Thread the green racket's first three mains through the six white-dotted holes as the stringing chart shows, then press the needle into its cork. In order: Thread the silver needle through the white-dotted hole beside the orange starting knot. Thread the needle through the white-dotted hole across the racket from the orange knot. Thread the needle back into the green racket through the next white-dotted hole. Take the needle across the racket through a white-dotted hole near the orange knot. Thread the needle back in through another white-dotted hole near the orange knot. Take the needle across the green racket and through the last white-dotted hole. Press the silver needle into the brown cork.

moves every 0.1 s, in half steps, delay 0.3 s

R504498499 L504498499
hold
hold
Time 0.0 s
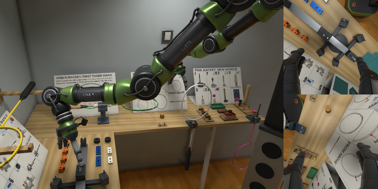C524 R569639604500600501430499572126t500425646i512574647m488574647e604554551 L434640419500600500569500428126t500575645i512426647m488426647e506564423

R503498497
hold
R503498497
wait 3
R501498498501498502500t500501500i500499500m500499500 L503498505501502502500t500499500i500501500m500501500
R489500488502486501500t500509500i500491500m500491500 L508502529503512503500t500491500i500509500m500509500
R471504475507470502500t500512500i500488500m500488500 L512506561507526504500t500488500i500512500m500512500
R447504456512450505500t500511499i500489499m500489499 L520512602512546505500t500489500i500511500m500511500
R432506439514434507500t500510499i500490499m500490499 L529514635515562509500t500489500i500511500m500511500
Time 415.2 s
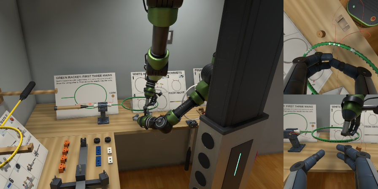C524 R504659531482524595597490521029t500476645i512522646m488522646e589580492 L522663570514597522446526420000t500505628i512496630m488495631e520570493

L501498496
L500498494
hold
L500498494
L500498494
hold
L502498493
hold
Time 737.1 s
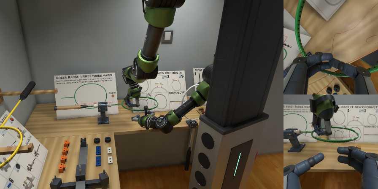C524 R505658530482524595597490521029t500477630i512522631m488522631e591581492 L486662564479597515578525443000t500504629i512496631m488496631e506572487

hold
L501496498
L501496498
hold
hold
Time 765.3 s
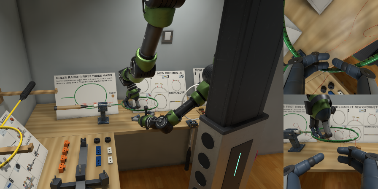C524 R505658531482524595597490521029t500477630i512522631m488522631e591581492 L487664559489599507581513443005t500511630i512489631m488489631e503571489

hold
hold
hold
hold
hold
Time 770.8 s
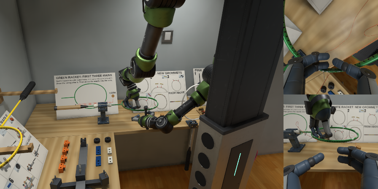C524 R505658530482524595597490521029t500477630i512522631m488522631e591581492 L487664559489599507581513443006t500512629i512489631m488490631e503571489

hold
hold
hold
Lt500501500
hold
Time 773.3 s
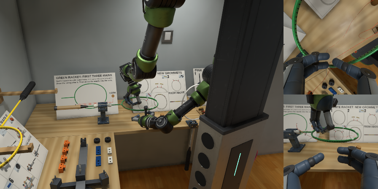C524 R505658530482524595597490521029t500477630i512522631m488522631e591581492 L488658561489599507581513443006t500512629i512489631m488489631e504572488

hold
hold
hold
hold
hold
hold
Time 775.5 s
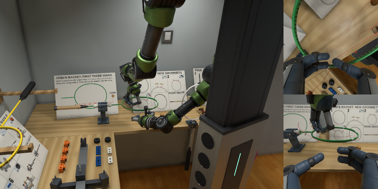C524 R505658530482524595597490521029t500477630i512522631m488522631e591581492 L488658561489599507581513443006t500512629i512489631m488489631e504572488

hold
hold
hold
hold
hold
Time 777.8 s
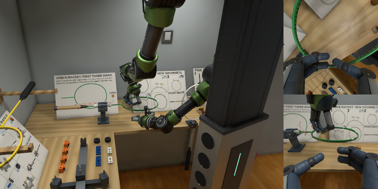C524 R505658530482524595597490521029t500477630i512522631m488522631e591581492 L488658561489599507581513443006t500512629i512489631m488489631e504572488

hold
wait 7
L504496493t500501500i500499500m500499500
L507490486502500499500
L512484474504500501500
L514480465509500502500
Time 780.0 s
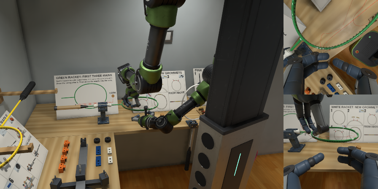C524 R505658530482524595597490521029t500477630i512522631m488522631e591581492 L486654546488598517581519444008t500513629i512488631m488488631e509581466

L465524493500500500500
L469522506
L478516520
L487510528
L498506532
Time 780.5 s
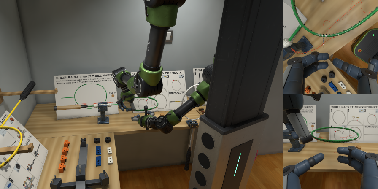C524 R505658530482524595597490521029t500477630i512522631m488522631e591581492 L478657540487597519580521444008t500513629i512488631m488488631e508582463

L504502532
L508500529
L509498529
L510500522
L508500516
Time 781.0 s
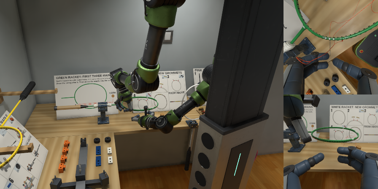C524 R504658530482524595597490521029t500477630i512522631m488522631e591581492 L475660545487597519580521444008t500513629i512488631m488488631e505580469

hold
hold
hold
hold
hold
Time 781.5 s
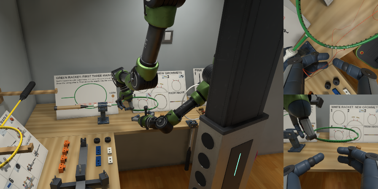C524 R505658530482524595597490521029t500477630i512522631m488522631e591581492 L477660550487597519580521444008t500513629i512488631m488488631e504578473

hold
hold
hold
hold
hold
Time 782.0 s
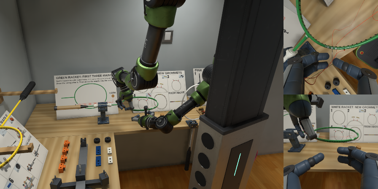C524 R505658530482524595597490521029t500477630i512522631m488522631e591581492 L477660550487597519580521444008t500513629i512488631m488488631e504578473

hold
hold
hold
hold
hold
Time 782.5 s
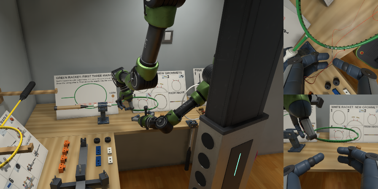C524 R505658530482524595597490521029t500477630i512522631m488522631e591581492 L477660550487597519580521444008t500513629i512488631m488488631e504578473

hold
hold
hold
hold
hold
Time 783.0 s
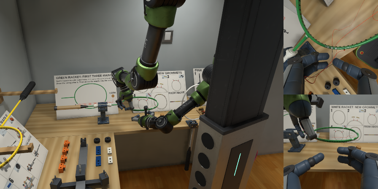C524 R504658530482524595597490521029t500477630i512522631m488522631e591581492 L477660550487597519580521444008t500513629i512488631m488488631e504578473

hold
hold
hold
hold
hold
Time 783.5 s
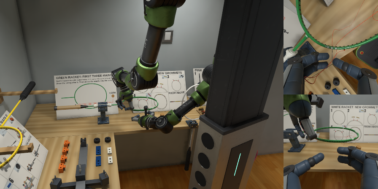C524 R504658530482524595597490521029t500477630i512522631m488522631e591581492 L477660550487597519580521444008t500513629i512488631m488488631e504578473

hold
hold
hold
hold
hold
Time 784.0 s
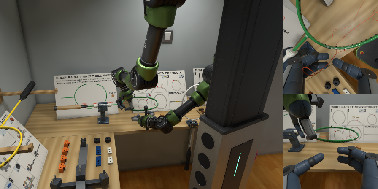C524 R504658530482524595597490521029t500477630i512522631m488522631e591581492 L477660550487597519580521444008t500513629i512488631m488488631e504578473

hold
hold
hold
L504502501
L507506502
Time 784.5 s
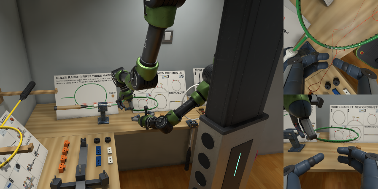C524 R504658530482524595597490521029t500477630i512522631m488522631e591581492 L477660550487597519580521444008t500513629i512488631m488488631e504578473

L507508502498500501500
L507508502
L505508503
L503506503
L501506504501500502500
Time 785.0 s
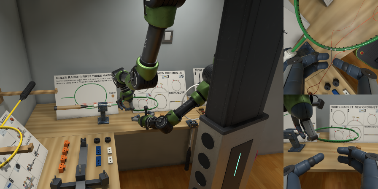C524 R504658530482524595597490521029t500477630i512522631m488522631e591581492 L477661550487597519580521444008t500513629i512488631m488488631e504578473

L501506502
hold
hold
hold
hold
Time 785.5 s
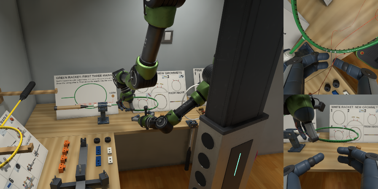C524 R504658530482524595597490521029t500477630i512522631m488522631e591581492 L477663551487597518580521444008t500513629i512488631m488488631e504578475

hold
hold
hold
hold
hold
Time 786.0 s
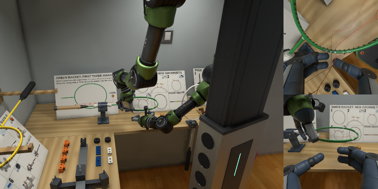C524 R505658530482524595597490521029t500477630i512522631m488522631e591581492 L477663551487597518580521444008t500513629i512488631m488488631e504578475

hold
hold
hold
hold
hold
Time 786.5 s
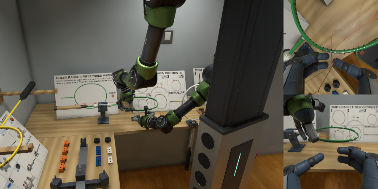C524 R505658530482524595597490521029t500477630i512522631m488522631e591581492 L477663551487597518580521444008t500513629i512488631m488488631e504578475

hold
hold
hold
hold
hold
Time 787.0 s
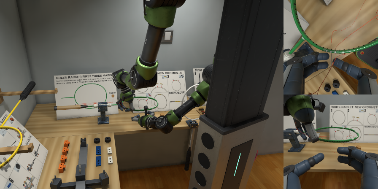C524 R505658530482524595597490521029t500477630i512522631m488522631e591581492 L477663551487597518580521444008t500513629i512488631m488488631e504578475

hold
Lt500498500i500502500m500502500
Lt500495500i500505500m500505500
Li500505500m500505500
Lt500495500i500506500m500505500
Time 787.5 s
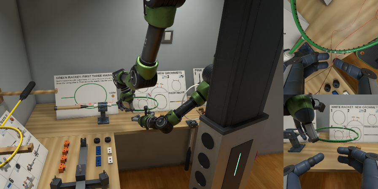C524 R505658530482524595597490521029t500477630i512522631m488522631e591581492 L477663551487597518580521444008t500513629i512488631m488488631e504578475

Lt500495500i500506500m500505500
Lt500495500i500501500m500505500
Lt500501500i500500499m500505500
Lt500498499i500504498m500502499
Lt500496497i500506497m500503497
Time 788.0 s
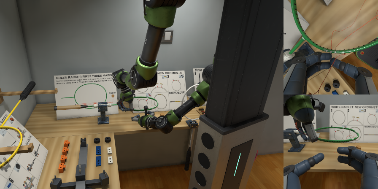C524 R505658530482524595597490521029t500477630i512522631m488522631e591581492 L477663551487597518580521444000t500506630i512494632m488495631e504578475

Li500505498
hold
hold
hold
hold
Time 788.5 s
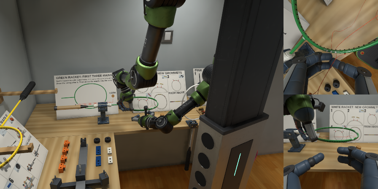C524 R504658530482524595597490521029t500477630i512522631m488522631e591581492 L477663551487597518580521444000t500505629i512495631m488496630e504578475

hold
hold
hold
hold
hold
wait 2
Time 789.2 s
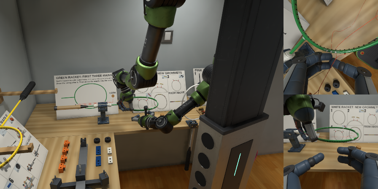C524 R504658530482524595597490521029t500477630i512522631m488522631e591581492 L477663551487597518580521444000t500505629i512495631m488496630e504578475

hold
hold
hold
hold
hold
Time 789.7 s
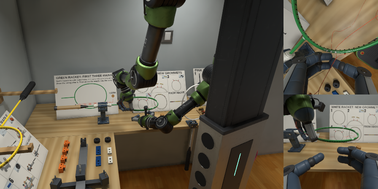C524 R505658530482524595597490521029t500477630i512522631m488522631e591581492 L477663551487597518580521444000t500505629i512495631m488496630e504578475

hold
hold
hold
hold
hold
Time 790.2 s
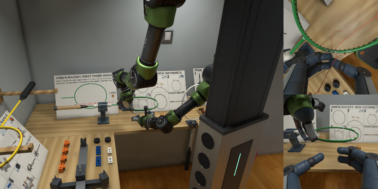C524 R505658530482524595597490521029t500477630i512522631m488522631e591581492 L477663551487597518580521444000t500505629i512495631m488496630e504578475

hold
hold
hold
hold
hold
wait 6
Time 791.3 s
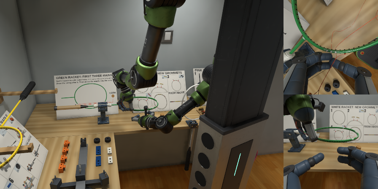C524 R504658530482524595597490521029t500477630i512522631m488522631e591581492 L477663551487597518580521444000t500505629i512495631m488496630e504578475

hold
hold
hold
hold
hold
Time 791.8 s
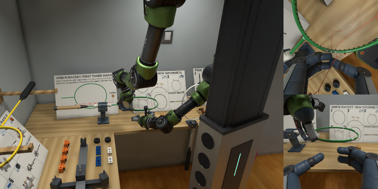C524 R504658530482524595597490521029t500477630i512522631m488522631e591581492 L477663551487597518580521444000t500505629i512495631m488496630e504578475

hold
hold
hold
hold
hold
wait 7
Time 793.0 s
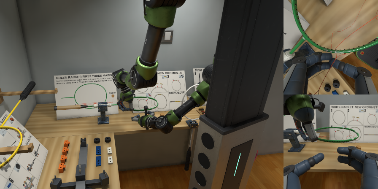C524 R504658530482524595597490521029t500477630i512522631m488522631e591581492 L477663551487597518580521444000t500505629i512495631m488496630e504578475

hold
L503498497498500501500
L501498498497500503500
L502496499495498503500
L502494499495498503500
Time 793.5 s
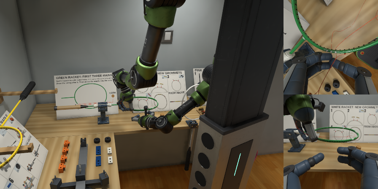C524 R505658530482524595597490521029t500477630i512522631m488522631e591581492 L477663551487597518580521444000t500505629i512495631m488496630e504578475

L502494499495498503500
L502494499495498503500t500496498i500504498m500503498
hold
Lt500497499m500502499
Lt500497498m500503498
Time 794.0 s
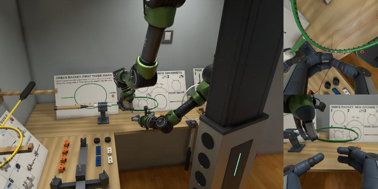C524 R504658530482524595597490521029t500477630i512522631m488522631e591581492 L477662551485598515580521444000t500505629i512496631m488496630e504577476

hold
hold
hold
hold
hold
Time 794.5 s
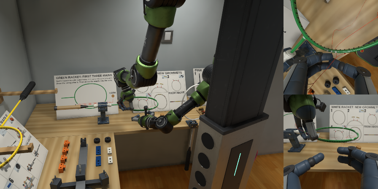C524 R505658530482524595597490521029t500477630i512522631m488522631e591581492 L477662551484598513581521445000t500504628i512496631m488496630e504577477

hold
hold
hold
hold
hold
hold
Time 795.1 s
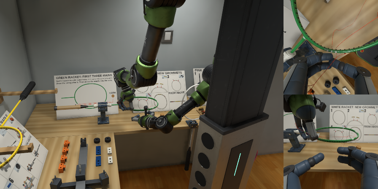C524 R505658530482524595597490521029t500477630i512522631m488522631e591581492 L477662551484598513581521445000t500504628i512496631m488496630e504577477

hold
hold
hold
hold
hold
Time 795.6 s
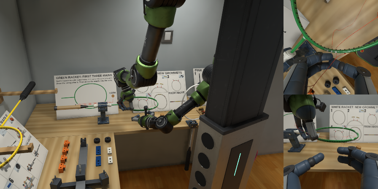C524 R504658530482524595597490521029t500477630i512522631m488522631e591581492 L477662551484598513581521445000t500504628i512496631m488496630e504577477

hold
hold
hold
hold
hold
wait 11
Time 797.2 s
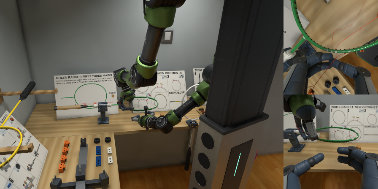C524 R504658530482524595597490521029t500477630i512522631m488522631e591581492 L477662551484598513581521445000t500504628i512496631m488496630e504577477

hold
hold
hold
hold
hold
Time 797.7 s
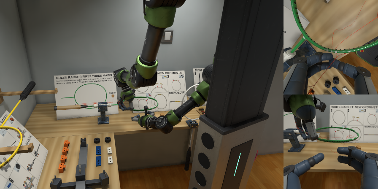C524 R504658530482524595597490521029t500477630i512522631m488522631e591581492 L477662551484598513581521445000t500504628i512496631m488496630e504577477

hold
hold
hold
hold
hold
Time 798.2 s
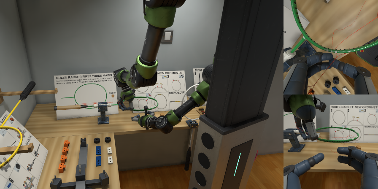C524 R505658530482524595597490521029t500477630i512522631m488522631e591581492 L477662551484598513581521445000t500504628i512496631m488496630e504577477

hold
hold
hold
hold
hold
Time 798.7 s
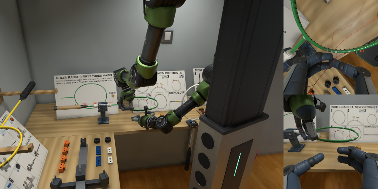C524 R504658530482524595597490521029t500477630i512522631m488522631e591581492 L477662551484598513581521445000t500504628i512496631m488496630e504577477

hold
hold
hold
hold
hold
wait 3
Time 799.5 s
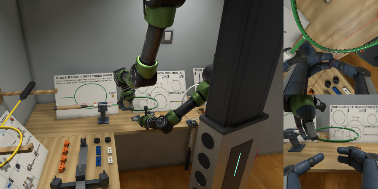C524 R504658530482524595597490521029t500477630i512522631m488522631e591581492 L477662551484598513581521445000t500504628i512496631m488496630e504577477

hold
hold
hold
hold
hold
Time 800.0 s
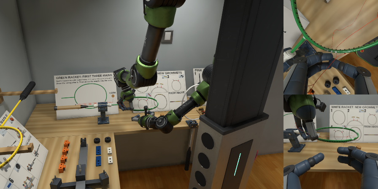C524 R504658530482524595597490521029t500477630i512522631m488522631e591581492 L477662551484598513581521445000t500504628i512496631m488496630e504577477

hold
hold
hold
hold
hold
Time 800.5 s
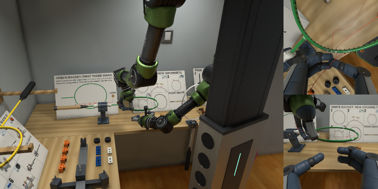C524 R504658530482524595597490521029t500477630i512522631m488522631e591581492 L477662551484598513581521445000t500504628i512496631m488496630e504577477

hold
hold
hold
hold
hold
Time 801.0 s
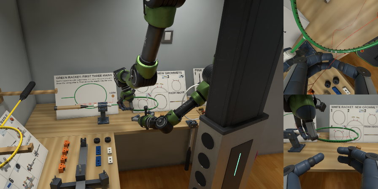C524 R504658530482524595597490521029t500477630i512522631m488522631e591581492 L477662551484598513581521445000t500504628i512496631m488496630e504577477

hold
hold
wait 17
L499496498
Lt500495497i500505497m500504498
Lm500505498
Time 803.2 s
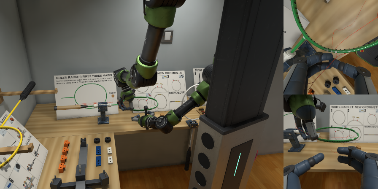C524 R504658530482524595597490521029t500477630i512522631m488522631e591581492 L477662551484598513581521445000t500504628i512496631m488496630e504577477

hold
hold
Lt500494497i500505497m500505497
hold
hold
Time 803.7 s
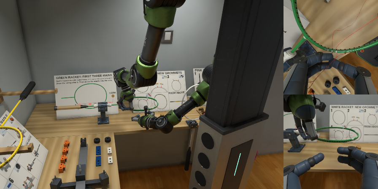C524 R505658531482524595597490521029t500477630i512522631m488522631e591581492 L477662551484598513580521444000t500504628i512497631m488496630e504577477

hold
Lt500494496
hold
hold
hold
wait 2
